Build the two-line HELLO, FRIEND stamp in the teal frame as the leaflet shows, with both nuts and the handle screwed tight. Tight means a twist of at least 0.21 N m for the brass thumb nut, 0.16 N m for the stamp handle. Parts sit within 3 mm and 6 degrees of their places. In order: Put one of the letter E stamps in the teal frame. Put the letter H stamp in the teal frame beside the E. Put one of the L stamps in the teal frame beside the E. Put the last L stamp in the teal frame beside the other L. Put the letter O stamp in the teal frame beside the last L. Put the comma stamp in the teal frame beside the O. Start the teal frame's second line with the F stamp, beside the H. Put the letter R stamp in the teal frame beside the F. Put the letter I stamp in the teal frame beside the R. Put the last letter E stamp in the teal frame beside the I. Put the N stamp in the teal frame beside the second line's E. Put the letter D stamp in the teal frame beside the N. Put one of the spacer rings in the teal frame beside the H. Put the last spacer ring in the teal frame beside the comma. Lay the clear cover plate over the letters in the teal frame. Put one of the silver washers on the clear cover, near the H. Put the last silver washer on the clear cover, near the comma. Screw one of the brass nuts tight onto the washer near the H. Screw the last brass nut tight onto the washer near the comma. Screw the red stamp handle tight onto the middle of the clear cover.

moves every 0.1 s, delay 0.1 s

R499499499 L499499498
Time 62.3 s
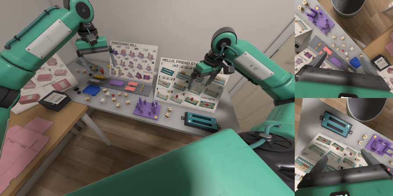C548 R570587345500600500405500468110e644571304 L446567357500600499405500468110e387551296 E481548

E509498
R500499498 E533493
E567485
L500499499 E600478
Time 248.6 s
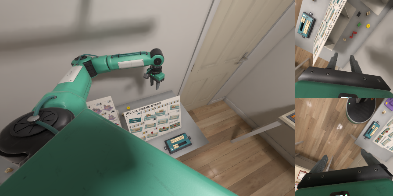C552 R634586256500600499413500549110e653569174 L514625371500600500433500574040e422575358 E529552

L495543508500499500500e500515497
L499542502e503514497
L501537500
L500531499
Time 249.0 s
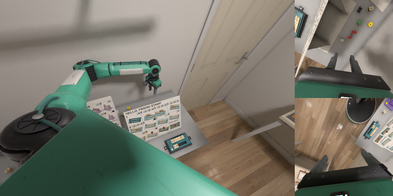C552 R634586256500600499413500549110e653570174 L513644374500600499432500573040e421582356 E529552

L499524499
L499515500
L500507500
hold
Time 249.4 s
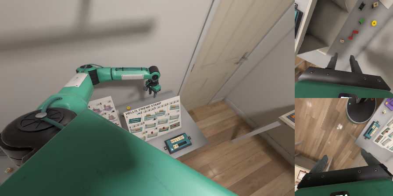C552 R634586256500600499413500549110e653569173 L513653374500600500432500573040e422586354 E529552

hold
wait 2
L499505499
L498511498
L498519498
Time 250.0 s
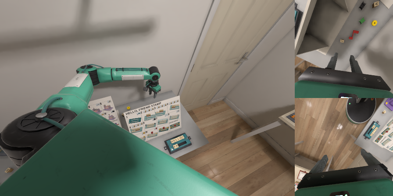C552 R634586256500600499413500549110e653569173 L513654374500600500432500573040e422587354 E529552

L498524499
L499531498
L499534498
L499536498e508513497
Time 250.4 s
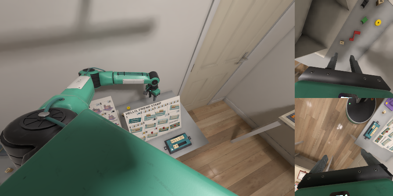C552 R634586256500600499413500549110e653569173 L513664374500600500432500573040e423592353 E529552

L499535499e508512498
L499534498
L499533497
L501528494
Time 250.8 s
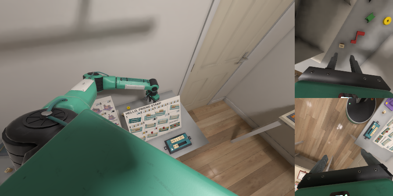C552 R634585256500600499413500549110e653569174 L513679373500600500432500573040e426597352 E529552

L502521491
L501514491
L500511493
L500509497
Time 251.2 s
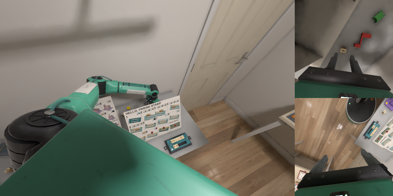C552 R634585256500600499413500549110e653569174 L514689371500600500432500573040e428602350 E529552

L500507499
L499505500
L499504500
hold
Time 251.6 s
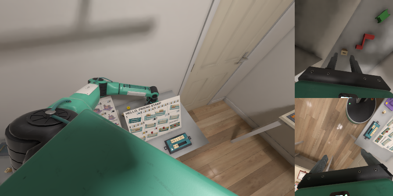C552 R634585256500600499413500549110e653569174 L514693370500600500432500573040e429604349 E529552

hold
hold
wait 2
L498501499500500500496
L498504499
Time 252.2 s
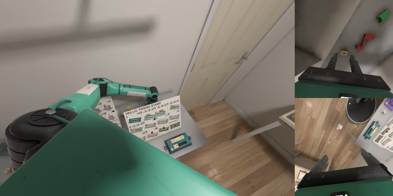C552 R634585256500600499413500549110e653569174 L514693370500600500432500573040e429604349 E529552

L498507499
L498509500
L498510500
L499509500
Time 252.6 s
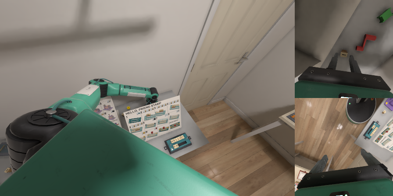C552 R634585256500600499413500549110e653569174 L513696370500600500432500573036e430605348 E529552

L499506499
L498504499
hold
hold
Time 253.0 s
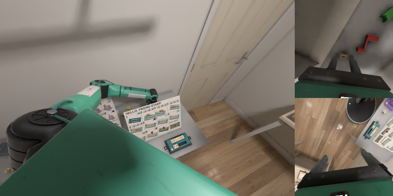C552 R634585256500600499413500549110e653569174 L513699370500600500432500573036e430607347 E529552

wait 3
L500499500
L501500499500500500464
L501500499
hold
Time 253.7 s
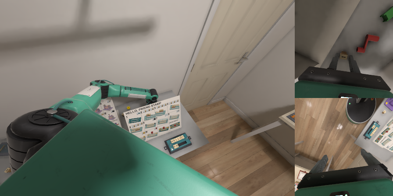C552 R634585256500600499413500549110e653569174 L514700370500600500432500573023e431607347 E529552

hold
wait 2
L499492500
L498483501e497490504
L498473504e495485507
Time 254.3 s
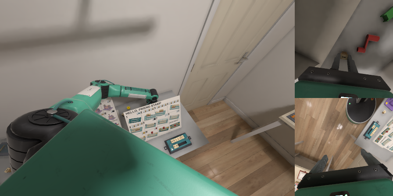C552 R634585256500600499413500549110e653569174 L514699370500600500432500574023e431606348 E529552

L499466507
L498459510
L496455511
L496453507500501500500
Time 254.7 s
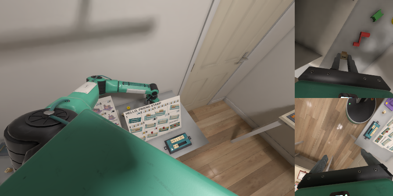C552 R634585256500600499413500549110e653569174 L513685373500600500432500573023e428600351 E529552

L496451502
L498450499500502500500e494478507
L500451499e497478507
L501452500500501500500e499480507
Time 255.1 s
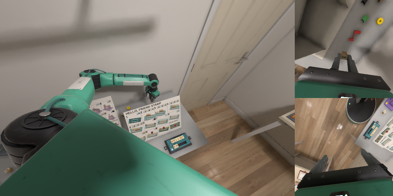C552 R634585256500600499413500549110e653569174 L512665375500600500433500575023e423591353 E529552

L500453500500501500500e499482506
L500453499500502500500e499482505
L500452497e500482505
L502453492500503500500e503483505
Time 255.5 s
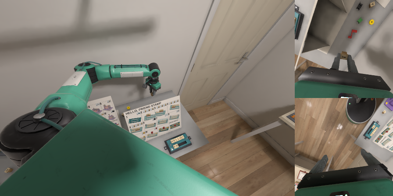C552 R634586256500600499413500549110e653569174 L513645375500600501435500576023e421583355 E529552

L505455487499504501500e507484506
L510456481499505501500e511485507
L512460476500506500500e513487506
L512467477500505500500e513489505
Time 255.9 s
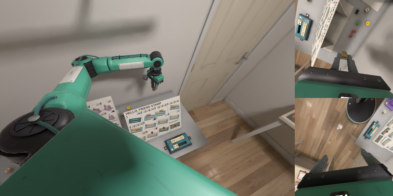C552 R634585256500600499413500549110e653569174 L516625370500600500439500579023e423575358 E529552

L509474481500504500500
L506482484500504500500
L503487488500503500500
L501493494
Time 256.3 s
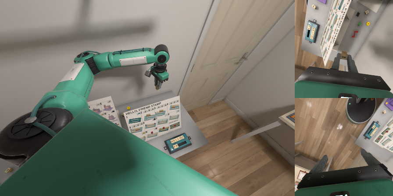C552 R634586256500600499413500549110e653569173 L520615362500600501445499583023e427572359 E529552

hold
hold
hold
B499497503
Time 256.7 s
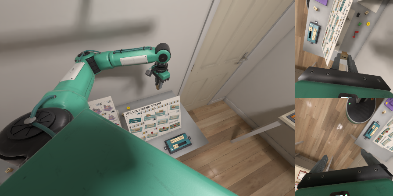C552 R634586256500600499413500549110e653569173 L520613360499600500446499584023e428571360 E529552

B495490512
L499499498 B490478525
B485466537
B481456547
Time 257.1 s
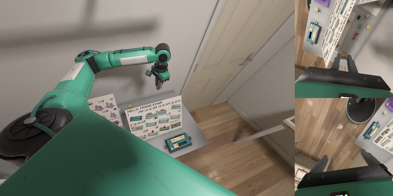C552 R634586256500600499413501549110e654569171 L520613359500600500446500584023e429571358 E529552

B478449556
B476443563
B476440566
B476440566
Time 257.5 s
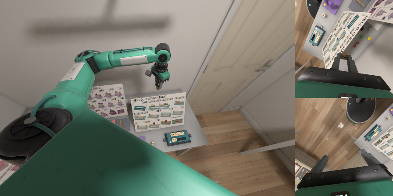C552 R634586256500600499413500549110e650569172 L520613360500600501446499584023e430571364 E529552

B476442564
B478447559
B480454551
B484463541
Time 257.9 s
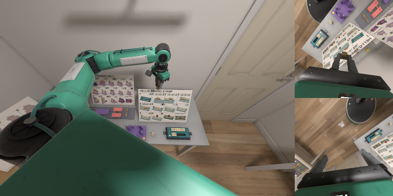C552 R634586257500600500413500549110e652570175 L520613360499600501446499584023e427572361 E529552

B488474529
B494486516
hold
hold
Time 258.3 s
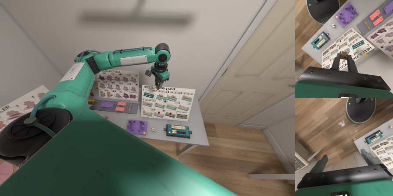C552 R633586257500600500413500549110e652570175 L520613361499600501446499584023e427572361 E529552

hold
hold
hold
hold
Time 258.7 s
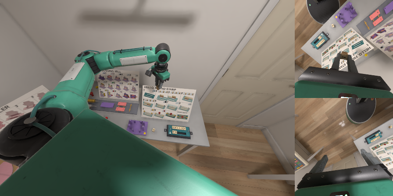C552 R634586256500600499413500549110e653569173 L520613360500600500446499584023e428571359 E529552

hold
hold
hold
hold
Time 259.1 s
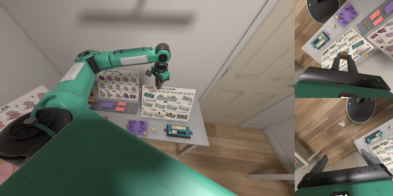C552 R634586256500600499413500549110e653569173 L520613360499600500446499584023e428571360 E529552

L504503493500503500500
L510507486500506500500
L515512480500509500500
L519515475500512500500
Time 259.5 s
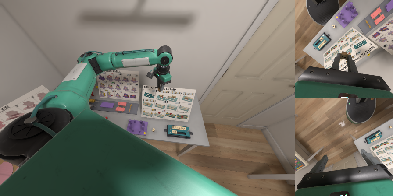C552 R634586256500600499413500549110e653569173 L523615356499600500451499587023e430572360 E529552

L524517468500514500500
L528519463500515500500
L530521461500516499500
L531523462500516499500
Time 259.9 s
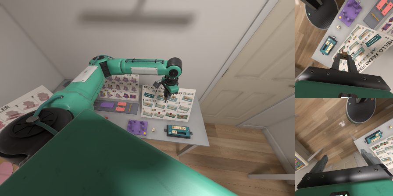C552 R634586256500600499413500549110e653569173 L534623343499600501470499595023e442577360 E529552

L530526466500515500500e538513496
L528528469500514500500e537513495
L525532472500513499500e532516493
L522536476500511499500
